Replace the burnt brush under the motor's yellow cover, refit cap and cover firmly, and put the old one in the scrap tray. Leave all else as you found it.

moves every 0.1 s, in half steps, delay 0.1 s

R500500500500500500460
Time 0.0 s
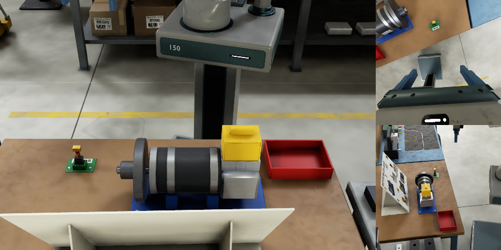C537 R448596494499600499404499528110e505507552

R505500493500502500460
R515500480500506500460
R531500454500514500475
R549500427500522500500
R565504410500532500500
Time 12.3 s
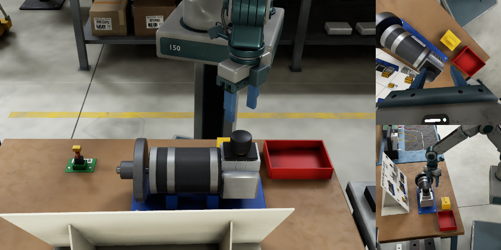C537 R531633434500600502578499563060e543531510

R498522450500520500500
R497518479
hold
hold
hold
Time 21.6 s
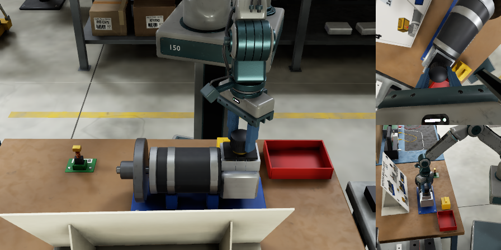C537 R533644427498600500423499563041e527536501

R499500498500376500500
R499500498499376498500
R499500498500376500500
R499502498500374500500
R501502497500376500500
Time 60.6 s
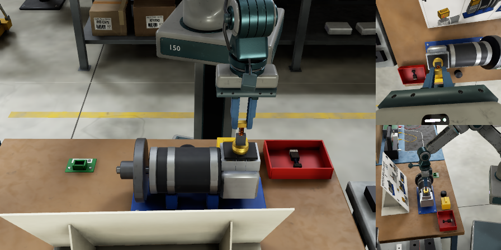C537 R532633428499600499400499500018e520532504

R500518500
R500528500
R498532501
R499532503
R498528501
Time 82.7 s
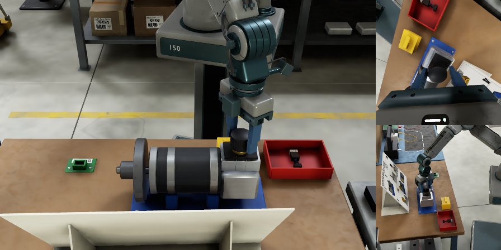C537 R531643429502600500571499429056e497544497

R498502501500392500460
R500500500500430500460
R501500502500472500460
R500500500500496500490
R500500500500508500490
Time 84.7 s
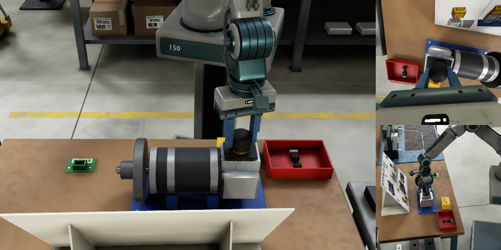C537 R533644428499600499401499483041e516537500

R500500496500616500500
R500500496500616500500
R500500496500616500500
R500500496500616500500
R499500498500616500500
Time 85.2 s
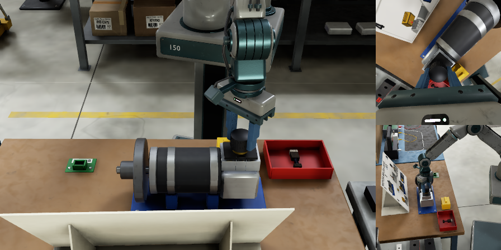C537 R532644427499600500443499582041e528536501

R499500498500618500500e532504502
R499500498501618502500
R497500499501616502500
R497500499500616500500
R499500498500616500500
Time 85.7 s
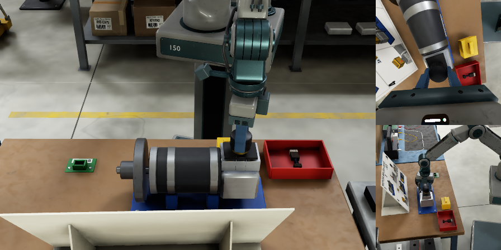C537 R531644427499600501533499594041e535537501

R499500498500608500515
R500500500500570500500
R500500500500528500500
hold
hold
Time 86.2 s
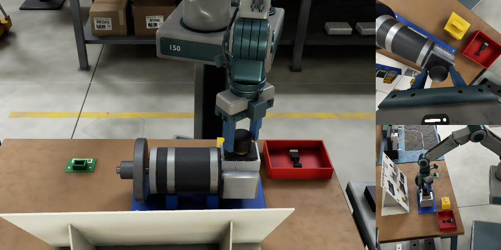C537 R531644427500600501582499557056e542539502

hold
R498500501501454502500
R498500501501408502500
R500498500500384500500
R500498500502384499500
R500500500502384499500
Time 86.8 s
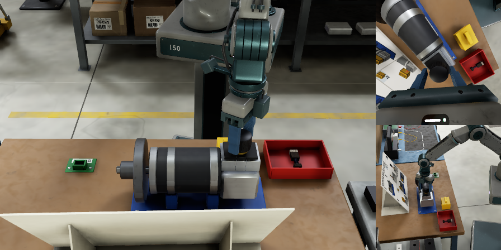C537 R531644427499600501543500590056e537538502

R498502501500384500500
R498500501499384498500
R501498502500384500500
R500498500500384500500
R501500502500384500500
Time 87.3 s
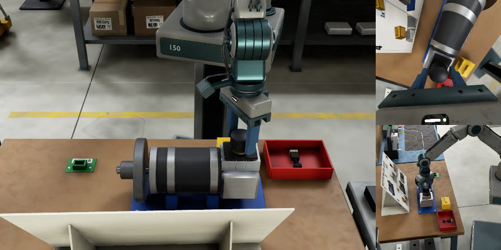C537 R532644427498600500435499576056e526536501

R498500501500384500500
R500500500500384500500
R500500500500384500500
R500500500500384500500
R500500500500384500500
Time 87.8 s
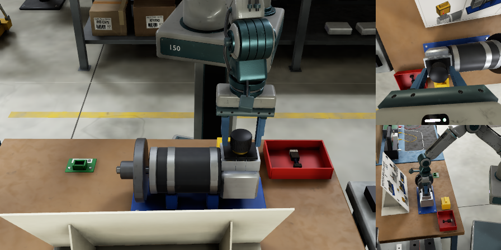C537 R533644428499600498401499483056e516537500

R500500500500384500500
R500500500500384500500e457512494
R501500502500384500500
R500500500500384500500
R500500500500384500500
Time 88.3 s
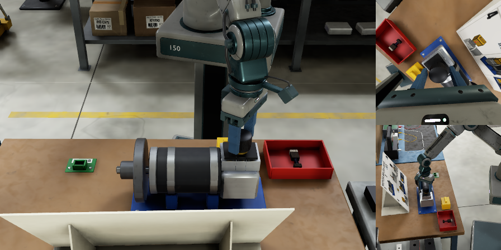C537 R532644429501600498465499406056e506539499

R500502500500384500500
R498500501500384500500
R498500501500384500500
R500498500500384500500
R500500500500384500500
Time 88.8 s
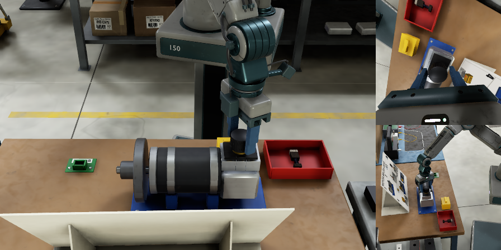C537 R531644429502600500563499422056e497544497

R500500500500392500460
R500500500500430500460
R502500499500472500460
R500500500500496500490
R500500500500508500490
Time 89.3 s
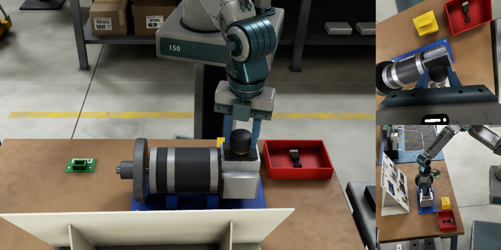C537 R531644428501600501597499474042e493547497

R500500500500546500490
R500500500500590500500
R502500499500612500500e529482504
R502500499500616500500
R502500499500616500500
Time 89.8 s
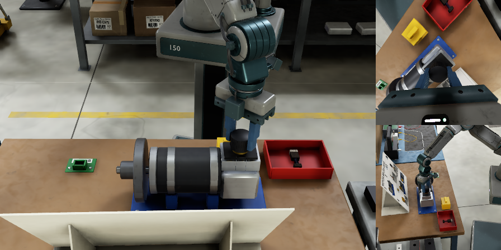C537 R531644429502600500563499423042e498543497

R502500499500616500500
R502500499500616500500
R502500499500616500500
R502500499500618500500
R502500499500618500500
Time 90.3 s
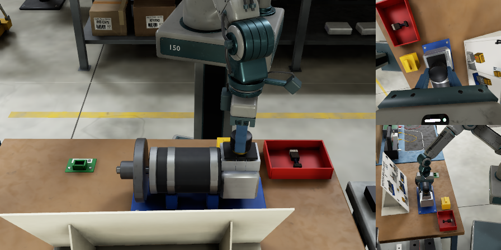C537 R532644429501600499475499403042e506540498

R502500499500616500500
R501500497500616500500
R501500497500616500500
R503500496500616500500
R503500496500616500500
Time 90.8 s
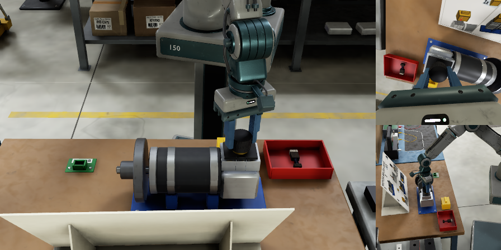C537 R533644428500600498404499473042e516537500

R503500496500616500500
R501500497500616500500
R501500497500616500500
R501500497500618500500
R501500497500618500500
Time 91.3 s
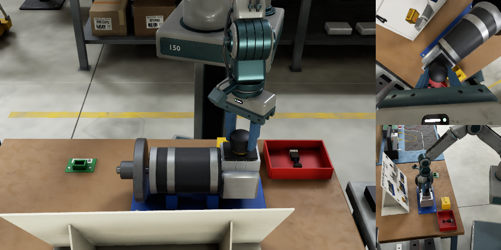C537 R532644427498600500435499576042e528536501

R501500497500616500500
R502500499500616500500e530504501
R502500499500616500500
R501500497500616500500
R500500500500616500500
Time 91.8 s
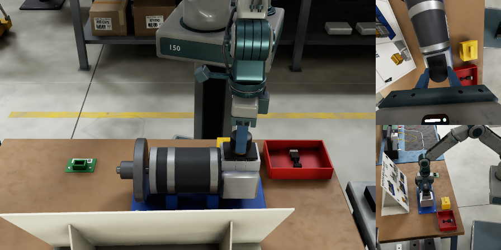C537 R531644427499600501533499594042e536537501

R500500500500610500514
R502500499500570500500
R502500499500528500500
hold
hold
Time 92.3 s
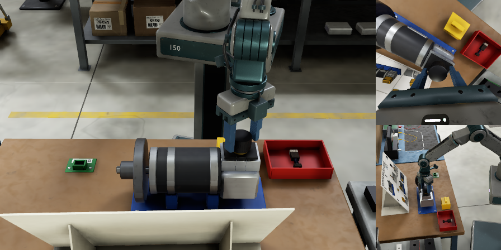C537 R531644427500600502582499557056e541539502

hold
R498500501500450500500
R496500502500400500500
R496500502500376500500
R500500500500376500500
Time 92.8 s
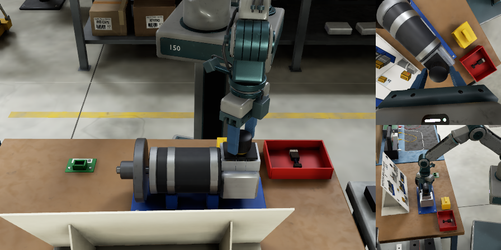C537 R531644427499600501540499592056e536537501

R502500499500376500500
R502498499500376500500
R500498500500376500500
R500500500502376499500
R498500501502378499500
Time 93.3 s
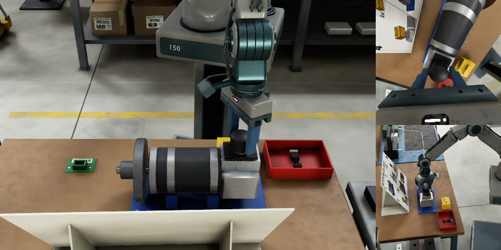C537 R533644427498600500435499576056e526536500

R497500499500378500500
R498500501500376500500
R500500500500376500500
R500500500500376500500
R503500501500376500500
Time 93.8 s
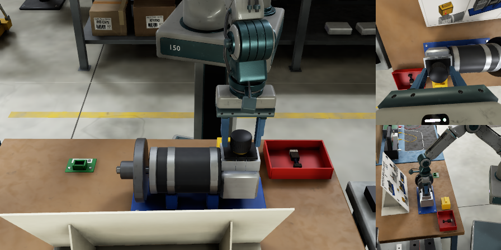C537 R533644428499600498403499476056e516537500

R501500502500376500500
R500500500500376500500
R499500498500376500500
R499500498500376500500
R500500500500376500500
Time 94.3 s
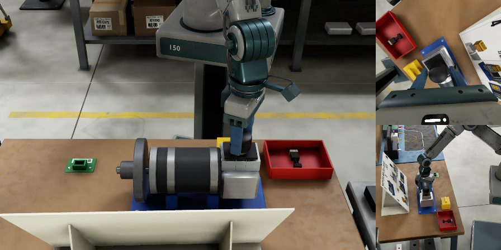C537 R532644429501600499478499402056e506540498

R501500502500376500500
R498500501500378500500
R498500501500378500500e456524492
R500500500500376500500
R500500500500384500460
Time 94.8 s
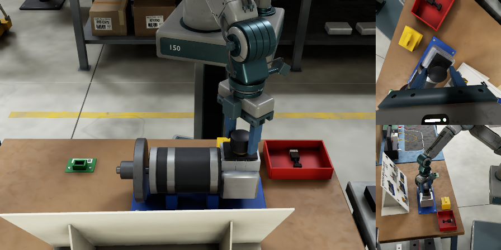C537 R531644429502600500577499437056e495545497

R500500500500426500460
R500500500500470500460
R502500499500494500490
R502500499500508500490
R502500499500550500490
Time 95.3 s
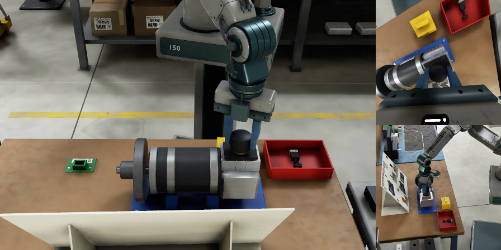C537 R531644428501600501593499464042e493547496

R502500499500592500500
R502500499500616500500
R502500499500622500500
R502500499500622500500
R502500499500622500500
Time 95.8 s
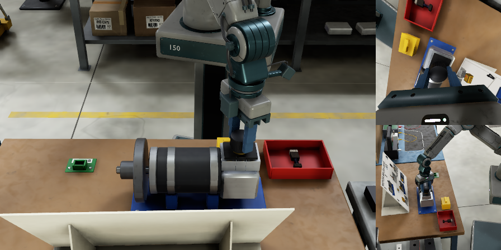C537 R531644429501600500526499403042e501542498

R502500499500622500500
R502500499500622500500
R502500499500622500500
R501500497500624500500
R501500497500624500500
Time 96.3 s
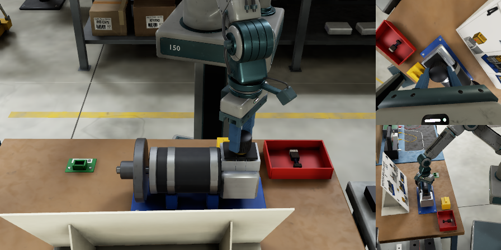C537 R533644429500600499427499432042e511538499

R503500496500622500500
R503500496500622500500
R501500497500622500500
R501500497500622500500e535498503
R501500497500622500500
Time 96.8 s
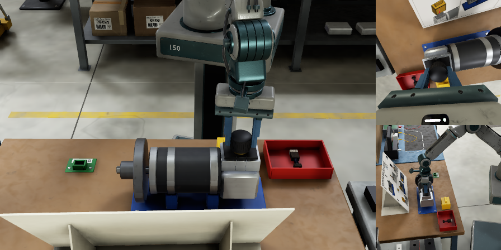C537 R533644427499600499405499532042e521536500

R501500497500622500500
R500500496500622500500
R501500497500622500500
R499500498500622500500
R499500498500624500500
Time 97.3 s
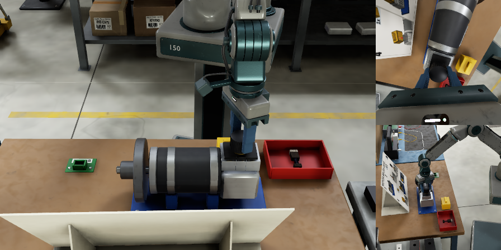C537 R532645427499600500483499599042e531537501

R499500498500620500500
R499498498500592500500
R500498500500560500500
R498500501501530502500
R500500500500512500500
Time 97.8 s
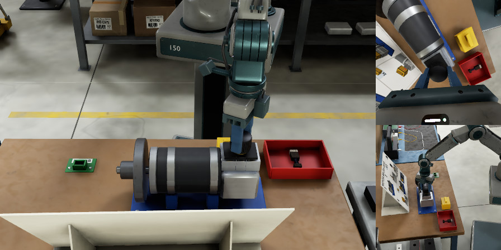C537 R531644427499600502548499587042e538538501

hold
hold
R500500500500502500514
hold
hold
